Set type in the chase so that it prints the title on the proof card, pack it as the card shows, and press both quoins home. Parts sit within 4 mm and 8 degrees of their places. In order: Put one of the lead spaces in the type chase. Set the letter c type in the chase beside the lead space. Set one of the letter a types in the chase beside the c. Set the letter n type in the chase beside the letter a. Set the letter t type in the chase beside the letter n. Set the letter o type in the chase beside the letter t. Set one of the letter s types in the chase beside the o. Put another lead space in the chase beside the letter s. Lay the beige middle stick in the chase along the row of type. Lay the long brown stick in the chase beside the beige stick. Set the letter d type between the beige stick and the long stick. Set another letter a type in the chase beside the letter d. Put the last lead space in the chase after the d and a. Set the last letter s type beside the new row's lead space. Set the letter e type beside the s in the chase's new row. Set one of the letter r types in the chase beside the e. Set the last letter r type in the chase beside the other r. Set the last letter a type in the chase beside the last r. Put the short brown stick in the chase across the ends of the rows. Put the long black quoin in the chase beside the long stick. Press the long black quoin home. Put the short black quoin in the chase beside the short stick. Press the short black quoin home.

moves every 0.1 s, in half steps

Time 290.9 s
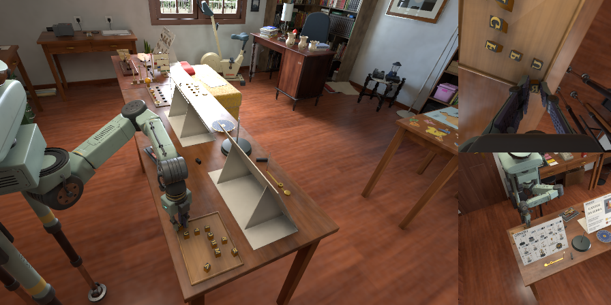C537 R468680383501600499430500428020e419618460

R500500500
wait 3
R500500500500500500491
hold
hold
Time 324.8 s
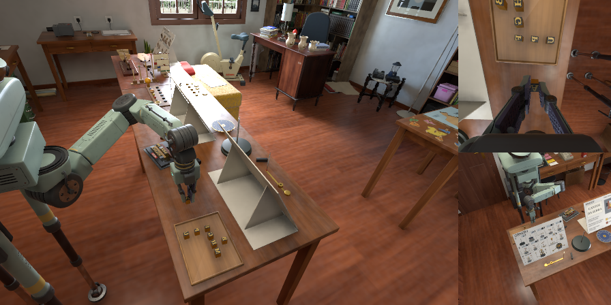C537 R472661400501600500413500451014e409613463

R474502562500462502500e439496520
R474498562502464502500
R472498562502462500500
R474498562500462500500
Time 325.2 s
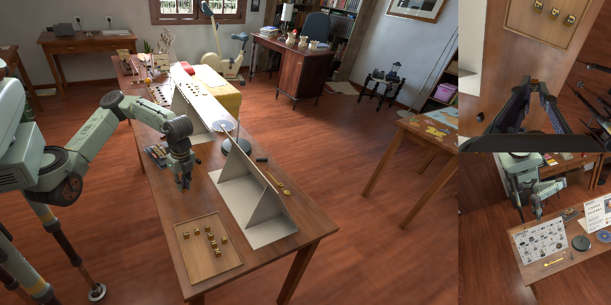C537 R466662413500600500430501429014e396613468

R476500562500462500500e440496510
R474498564500462500500
R474498562500464500500
R474500562500462500500
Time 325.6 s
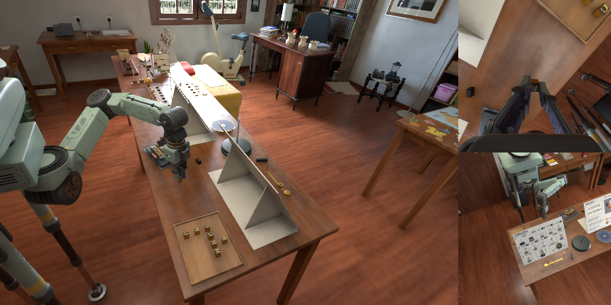C537 R461661426501600500452500413014e383613470

R476500562502462502500e448492499
R474498564502462502500
R474498562500462500500
R474500562500462500500e450498497
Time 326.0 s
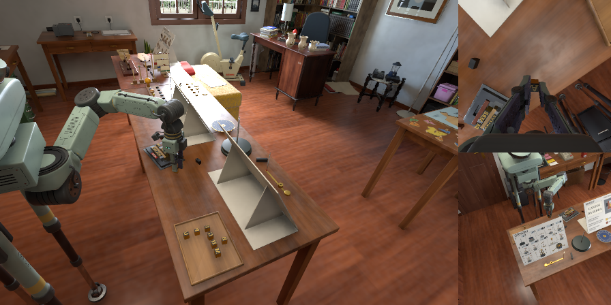C537 R456661439500600500478500402014e372613470

R474500562500462500500
R474500562502462500500
R474500562502462500500e459496492
R474498564500462500500
